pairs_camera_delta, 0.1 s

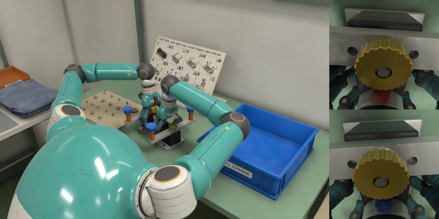R 4 88 1276, -7 76 65, -78 36 -51, 67, tips 0 -43 145, 12 41 147, -12 42 147. L -37 61 1326, 16 91 38, 78 -35 51, 67, tips 0 43 145, 12 -42 147, -12 -41 146. Camera 774, -4 -85 -52

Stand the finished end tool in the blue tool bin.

R: grip=-2 thumb thumb_x=+0 thumb_y=+2 thumb_z=+0 index index_x=+0 index_y=-2 index_z=+0 middle middle_x=+0 middle_y=-2 middle_z=+0 | L: position x=+0 y=+0 z=+0 grip=-2 thumb thumb_x=+0 thumb_y=-2 thumb_z=+0 index index_x=+0 index_y=+2 index_z=+0 middle middle_x=+0 middle_y=+2 middle_z=+0
